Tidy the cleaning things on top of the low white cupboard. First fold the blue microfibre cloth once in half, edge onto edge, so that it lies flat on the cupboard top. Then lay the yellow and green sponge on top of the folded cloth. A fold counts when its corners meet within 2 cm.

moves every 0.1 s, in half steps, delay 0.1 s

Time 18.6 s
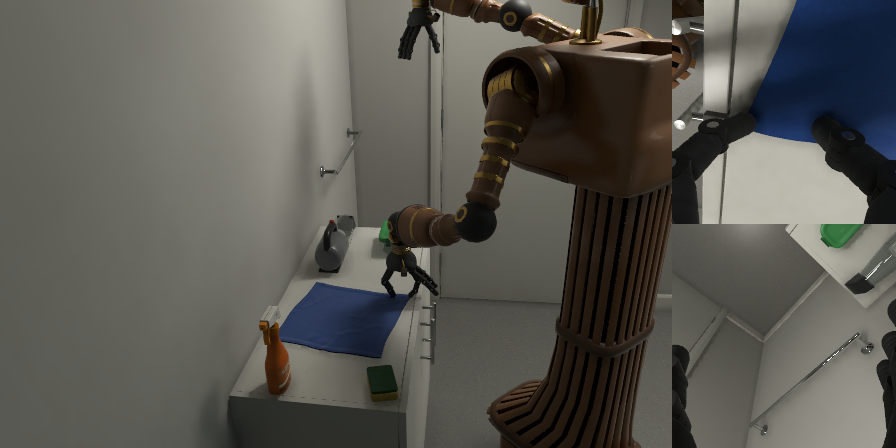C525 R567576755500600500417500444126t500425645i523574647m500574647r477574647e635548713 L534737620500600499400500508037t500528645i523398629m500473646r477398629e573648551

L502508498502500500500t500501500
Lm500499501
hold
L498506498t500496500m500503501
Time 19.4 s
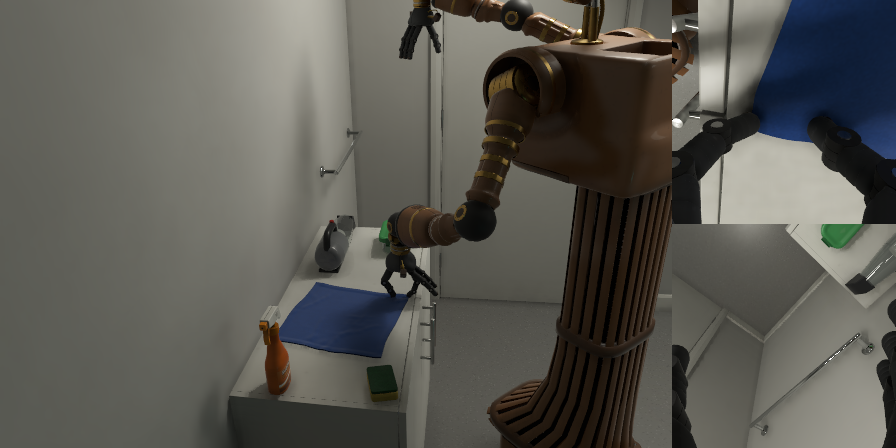C525 R568576755500600500417500444126t500425645i523574647m500574647r477574647e636547712 L534737620500600500400500508030t500524645i523398629m500477646r477398629e572647551

L486504498t500493498i500502502m500513497r500502502
L488504498t500485494i500504503m500524490r500504503
Lt500479490i500506505m500532483r500506505
L498502500i500506505m500525487r500506505
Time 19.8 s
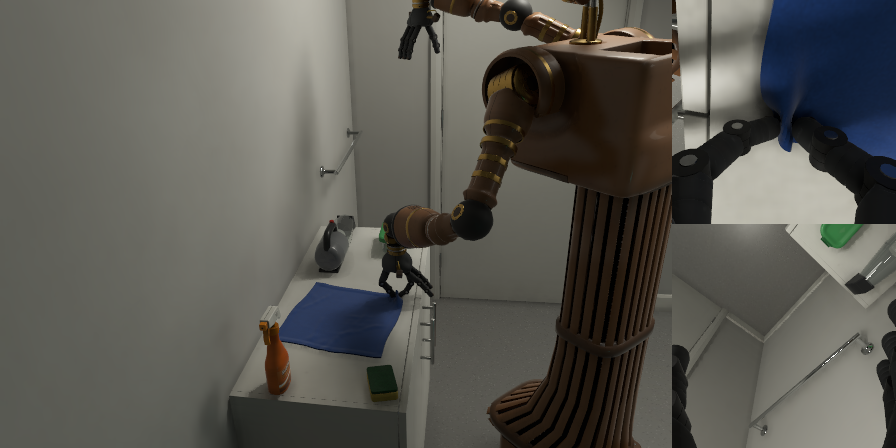C525 R567576755500600500417500444126t500425645i523574647m500574647r477574647e635547712 L531738620500600500400500508003t500513642i523400631m500492642r477400631e571647551

R502498500 Lt500483493i500506505r500506505
R502498502 Li500507505r500507505
Lt500483492i500507504r500507504
L493486495t500482492i500507504m500524487r500507504
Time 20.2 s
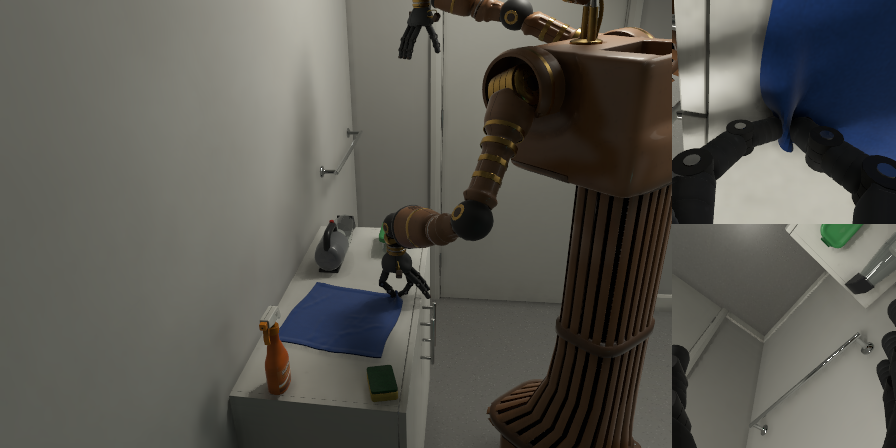C525 R567576756500600500417500444126t500425645i523574647m500574647r477574647e635547712 L531738620500600500400500508002t500512642i523408637m500492643r477408637e571647552

L481460488498498498500i500507504r500507504
L468446480497490494500i500506503r500506503
L459446477493478489500i500506503m500525486r500506503
L451456472490472487500t500482491i500505503r500505503
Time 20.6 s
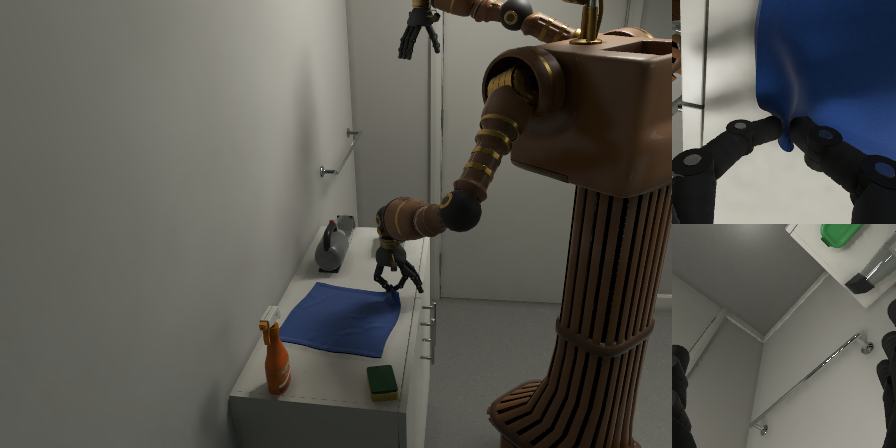C525 R567576756500600500417500444126t500425645i523574647m500574647r477574647e635547712 L526730617503600498400503502002t500512643i523416641m500492643r477416641e563639549

L445464469490472487500
L457474474491478489500i500504502r500504502
L479488487495488493500
hold
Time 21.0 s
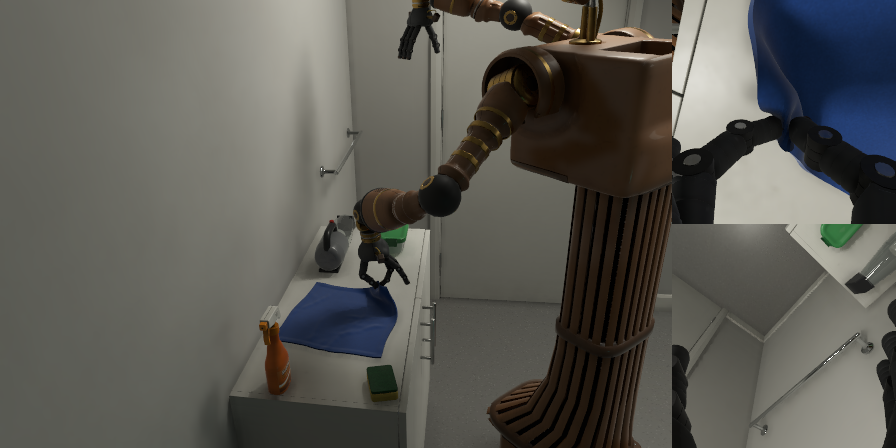C525 R567576756500600500417500444126t500425645i523574647m500574647r477574647e635547712 L516723612512599493402511484002t500512643i523421644m500492643r477421644e552630550

Li500501501r500501501
hold
Lt500482491
R500498498 L500500500
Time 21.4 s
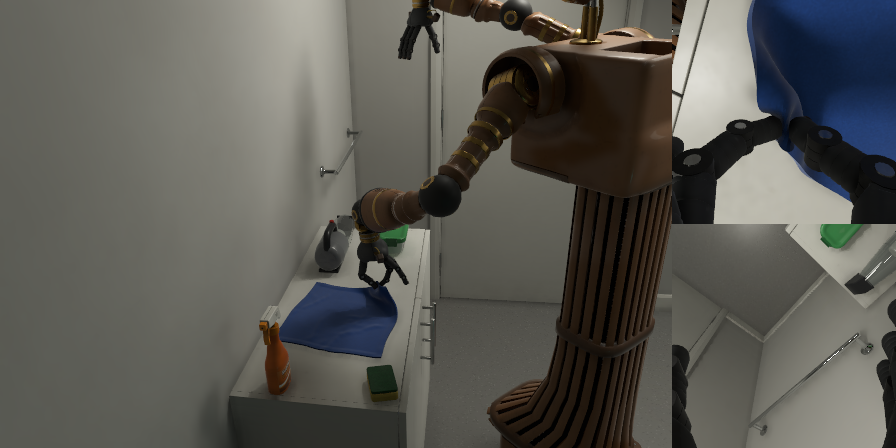C525 R567576755500600500417500444126t500425645i523574647m500574647r477574647e635547712 L516723611513599492402511483002t500512643i523422645m500492643r477422645e552630550

R500500502 L499500506
hold
R502500502
hold
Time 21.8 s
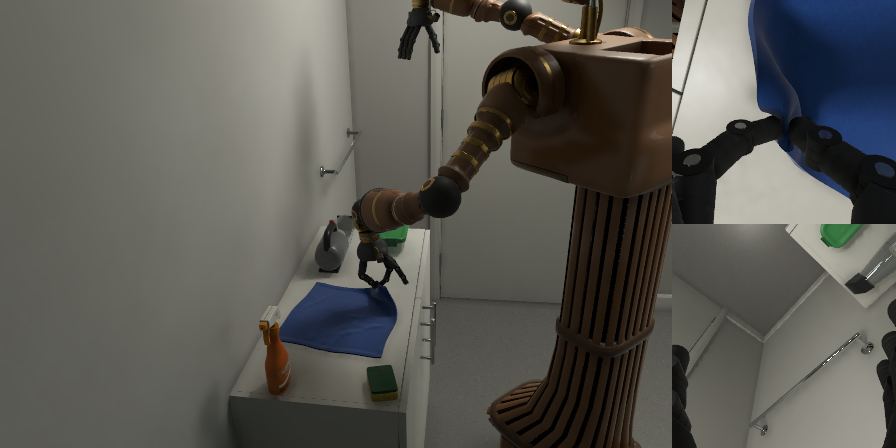C525 R567576756500600500417500444126t500425645i523574647m500574647r477574647e635547712 L516723612513599492402511483002t500512643i523422645m500492643r477422645e552631551

hold
L478490479495488495500
L455484460489476491500
L446484453485470488500
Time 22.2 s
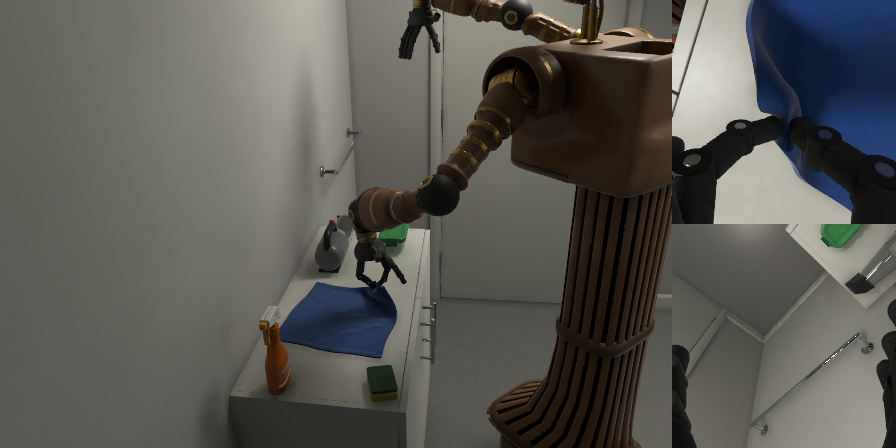C525 R567576755500600500417500444126t500425645i523574647m500574647r477574647e635547712 L513721609515598491404513477002t500512643i523422645m500492643r477422645e551630551

L446488451485470488500
L448492449483472488500
L452494448483472490500
L459496444481472490500
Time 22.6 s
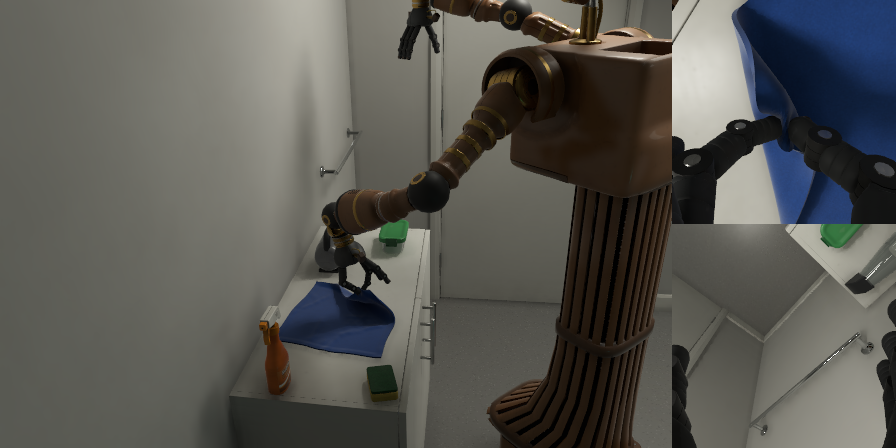C525 R567576755500600500417500444126t500425645i523574647m500574647r477574647e635547712 L501719598528595484413518454002t500511643i523422645m500492643r477422645e546629556

L461496441481472492500m500526485
L468496437479474491500
L478494437479474491500
L496490435479474493500
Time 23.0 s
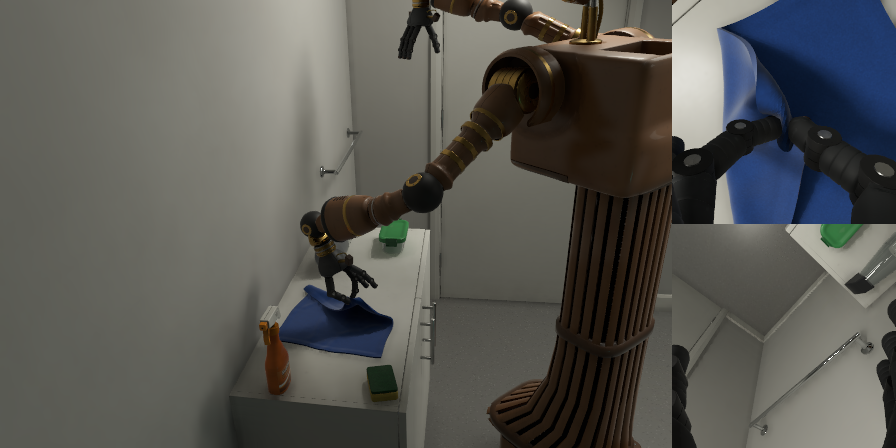C525 R567576755500600500417500444126t500425645i523574647m500574647r477574647e635547712 L494718585539590478426516435002t500511643i523422645m500492643r477422645e543632563

L512484435479476493500
L534482440482482496500
L553484446488490498500
L558484457
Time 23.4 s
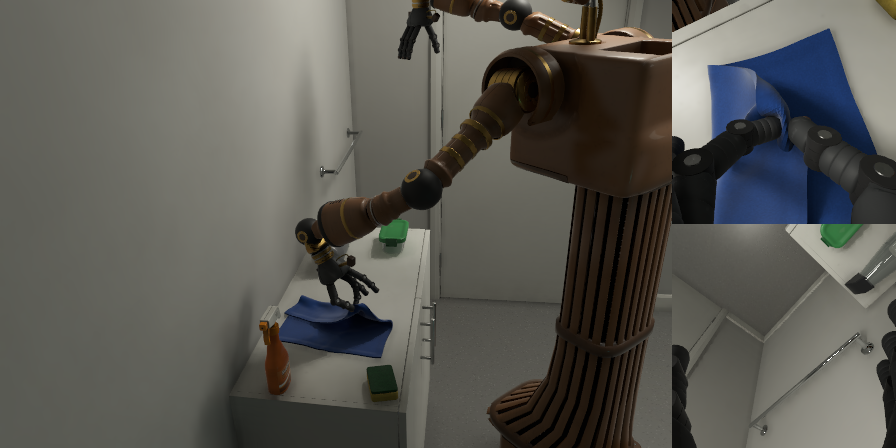C525 R567576756500600500417500444126t500425645i523574647m500574647r477574647e635547712 L498715571546584473438509422002t500511643i523422645m500492644r477422645e543629561

L552488470
L532492488500498498500
R500500500 L512496498
hold
